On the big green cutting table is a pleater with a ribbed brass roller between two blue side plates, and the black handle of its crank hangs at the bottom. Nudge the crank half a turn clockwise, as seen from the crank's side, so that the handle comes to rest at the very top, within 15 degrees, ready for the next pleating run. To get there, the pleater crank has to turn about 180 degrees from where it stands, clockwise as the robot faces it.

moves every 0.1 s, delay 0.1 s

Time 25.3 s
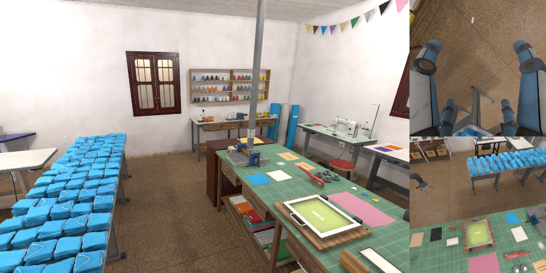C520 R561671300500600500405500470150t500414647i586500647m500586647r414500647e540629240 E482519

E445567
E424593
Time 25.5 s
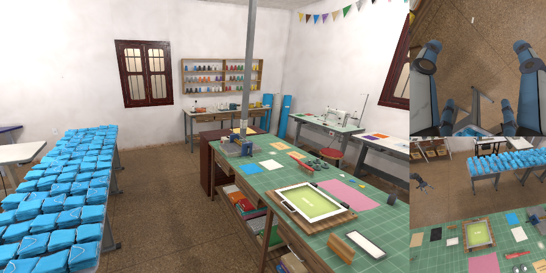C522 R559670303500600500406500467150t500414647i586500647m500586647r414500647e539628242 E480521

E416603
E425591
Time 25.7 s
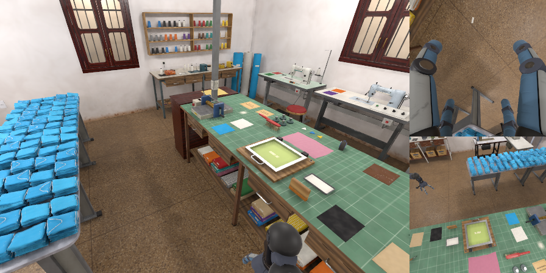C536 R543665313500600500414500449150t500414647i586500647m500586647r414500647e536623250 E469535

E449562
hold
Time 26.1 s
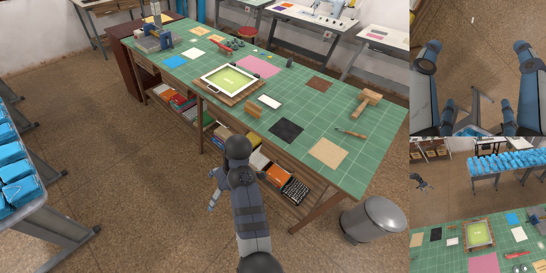C551 R524660322500600500427500431150t500414647i586500647m500586647r414500647e531618259 E456551

hold
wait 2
R500500500504499500500t500501500i499500500m500499500r501500500
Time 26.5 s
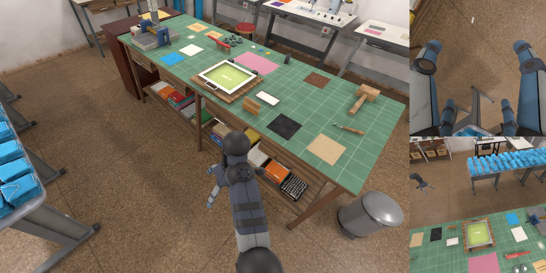C552 R524660322500600500428500431150t500414647i586500647m500586647r414500647e531618259 E456551

R500499501509498500500t500504500i496500500m500496500r504500500
R500499501512498500500t500508500i493500500m500493500r508500500
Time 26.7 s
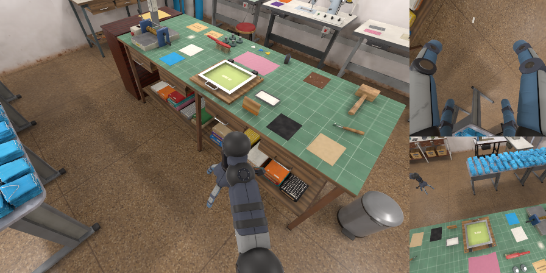C552 R524660323500600503428502430150t500414647i585500647m500585647r415500647e531619258 E456551

R500499502514497500500t500510500i491500500m500491500r509500500
R500499503516496499500t500510500i490500500m500490500r510500500
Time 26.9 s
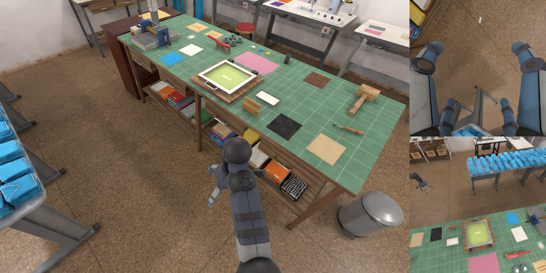C552 R524660323500599512429508430146t500419647i581500647m500581647r419500647e531622254 E456551

R501498504518495499500t500508500i489500500m500489500r510500500
R501497505518494499500t500506500i490500500m500490500r511500500
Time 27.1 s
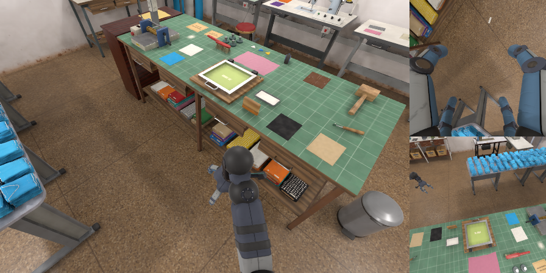C552 R524659324500597523432517429133t500426647i575500647m500575647r425500647e532627250 E456551

R501497506518494498500t500505500i489500500m500489500r511500500
R500497507518493499500t500506500i489500500m500489500r511500500
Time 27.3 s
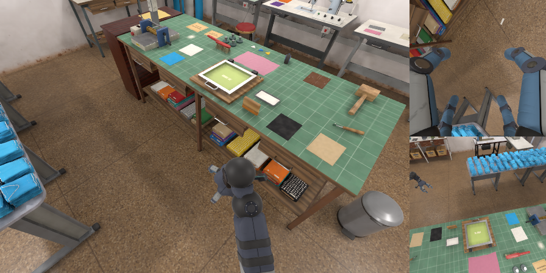C552 R524659326500593536435527429122t500430647i568500647m500568647r432500647e533631244 E456551

R501497508517492499500t500506500i489500500m500489500r511500500
R502496509517492500500t500507500i489500500m500489500r511500500
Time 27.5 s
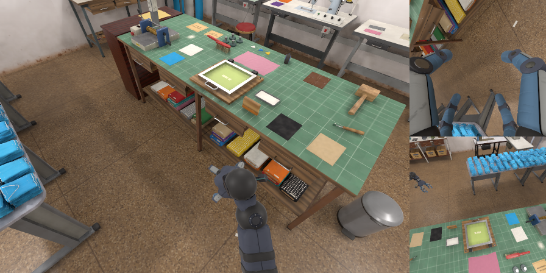C552 R524658327499589546438536430115t500433647i563500647m500563647r437500647e534634239 E456551

R502495511518492501500t500508500i489500500m500489500r511500500e510510480
R501496510517492502500t500509500i489500500m500489500r511500500e513507485
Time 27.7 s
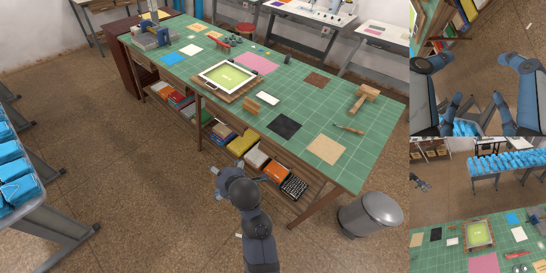C552 R524656330496580559443547432101t500438647i555500647m500555647r445500647e536636235 E456551

R502496512516491504500t500509500i489500500m500489500r512500500
R501496513515489505500t500508500i488500500m500488500r512500500
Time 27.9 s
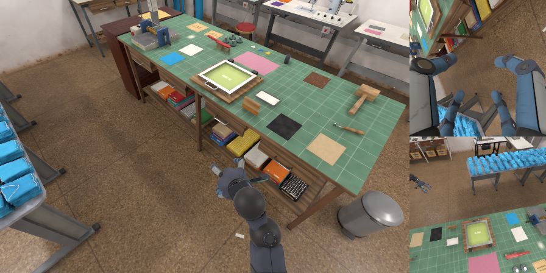C552 R525655333491572569447555436089t500443647i549500647m500549647r452500647e538638231 E456551

R502495513514488506500t500509500i494500500m500494500r506500500
R502495513511489508500t500510499i494500499m500494499r506500499
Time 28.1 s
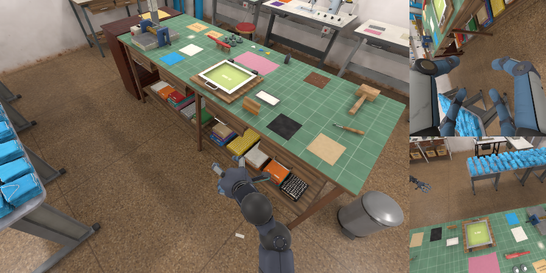C552 R524654335485566574449559437080t500448647i544500647m500544647r457500647e541639230 E456551

R502496512508490509500t500511499
R503496511506491509500t500505500
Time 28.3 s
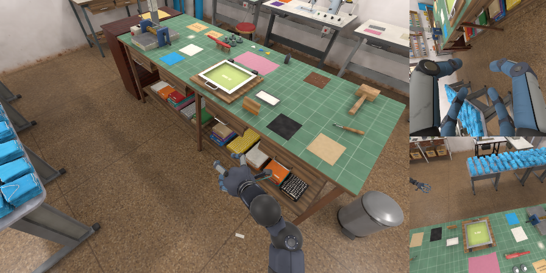C552 R524653338476557578452563439070t500453647i539500647m500539647r461500647e544638230 E456551

R503497507504493508500t500505500m500498500r501500500
R502498504501496505500t500501500i498500500m500498500r502500500
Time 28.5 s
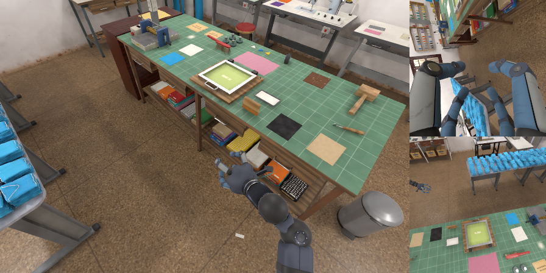C552 R525651341464550579452563439060t500461646i537500646m500537646r464500646e547637232 E456551

Rt500506499i491500498m500491498r509500498
Rt500502500i499500500m500500501r500500501
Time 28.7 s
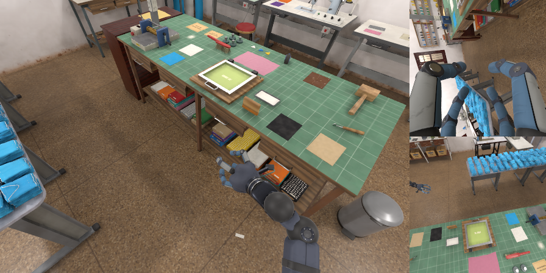C552 R525651342460547578452562438058t500462646i536500646m500536646r465500646e549636234 E456551

Rt500504499i496500499m500496499r504500499
R500500500t500500501i504500501m500504501r496500501
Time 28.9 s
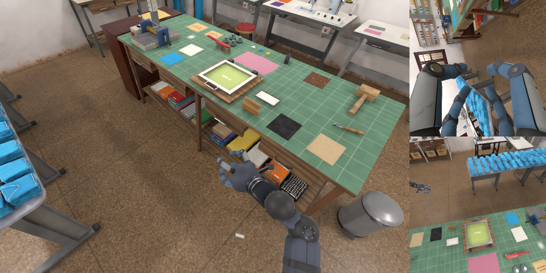C552 R525651342459547578452562438052t500465646i532500646m500532646r468500646e549636234 E456551

B502499500
B504497500
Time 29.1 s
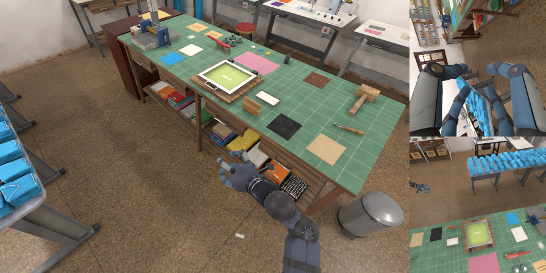C552 R525651342459547578452562438050t500466646i532500646m500532646r468500646e549636234 E456551

B508495500
Rr499500500 B511494500
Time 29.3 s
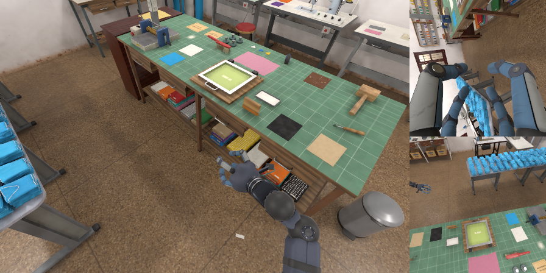C552 R525651342459547578452562438054t500465647i535500646m500535647r465500647e549636233 E456551

B514492500
B517490500
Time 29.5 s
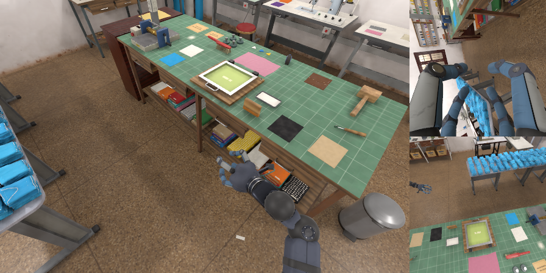C552 R525651342459547578452562438054t500465647i535500646m500535647r465500647e549636233 E456551

B521487500
B524486500
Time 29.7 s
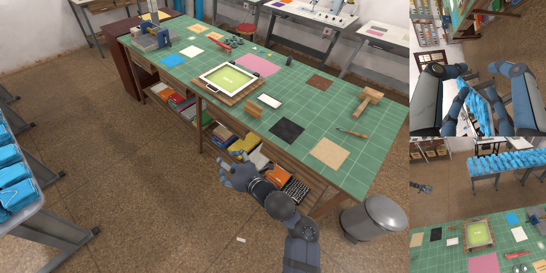C552 R525651342459547578452562438054t500465647i535500646m500535647r465500647e549636233 E456551

B526484500
B529483501
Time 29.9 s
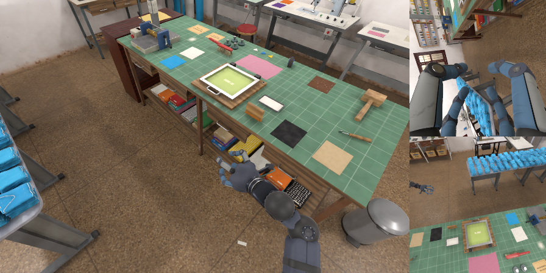C552 R525651342459547578452562438054t500465647i535500646m500535647r465500647e549636232 E456551

B532481501
B535479500
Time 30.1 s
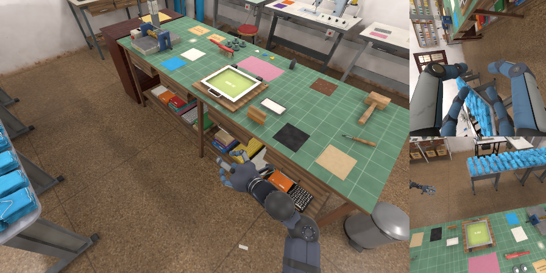C552 R525651342459547578452562438054t500465647i535500646m500535647r465500647e550636232 E456551

B537477500
B539476500
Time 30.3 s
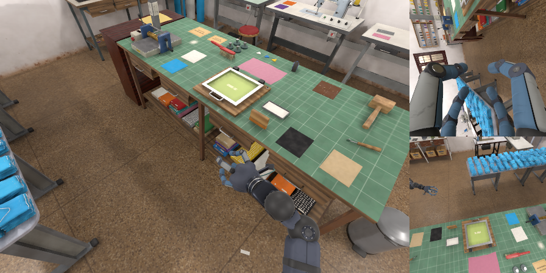C552 R525651342459547578452562438054t500465647i535500646m500535647r465500647e550636231 E456551

B542475500
B545473500
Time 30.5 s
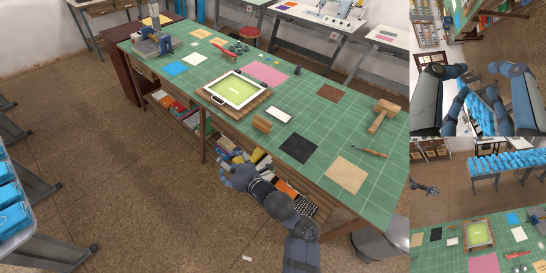C552 R525651342459547578452562438054t500465647i535500646m500535647r465500647e550636231 E456551

B547472501
B549471501
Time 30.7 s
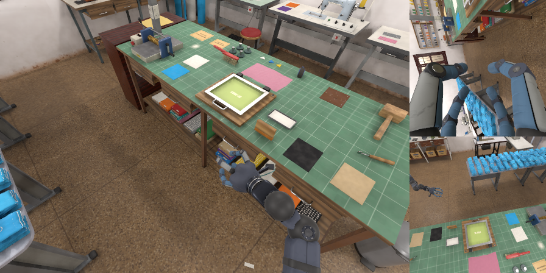C552 R525651342459547578452562438054t500465647i535500646m500535647r465500647e550636231 E456551

B551469500
B553468500
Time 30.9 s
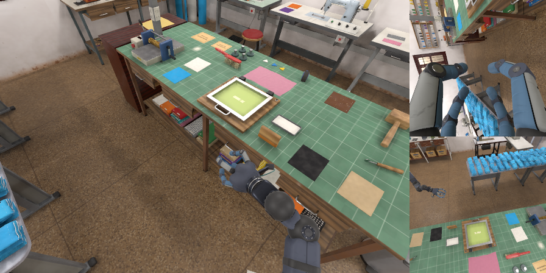C552 R525651342459547578452562438054t500465647i535500646m500535647r465500647e550636231 E456551

B555467500
B557466500
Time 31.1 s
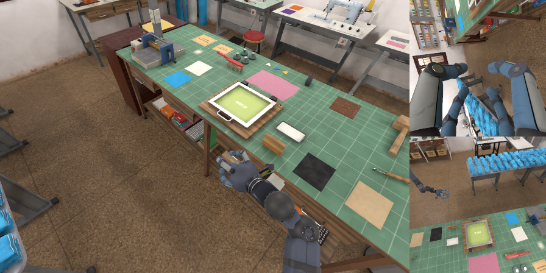C552 R525651342459547578452562438054t500465647i535500646m500535647r465500647e550636230 E456551

B558465501
B559465501
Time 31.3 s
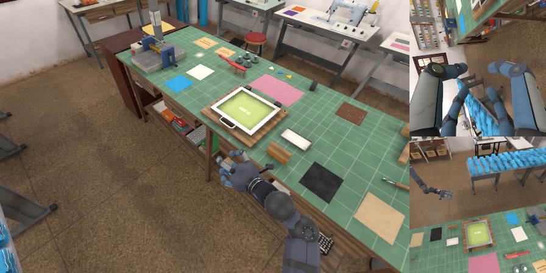C552 R525651342459547578452562438054t500465647i535500646m500535647r465500647e550636230 E456551

B560464500
B561463500
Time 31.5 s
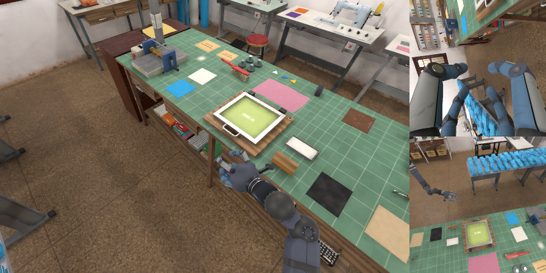C552 R525651342459547578452562438054t500465647i535500646m500535647r465500647e549636234 E456551

B563462501
B564462501
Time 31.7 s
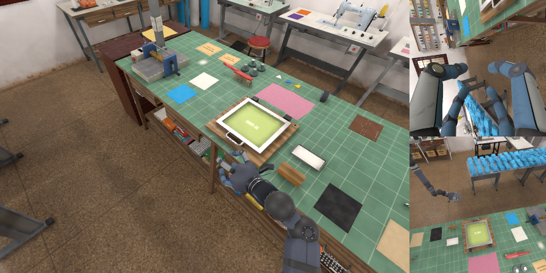C552 R525651342459547578452562438054t500465647i535500646m500535647r465500647e550636230 E456551

B564462500
B564462500
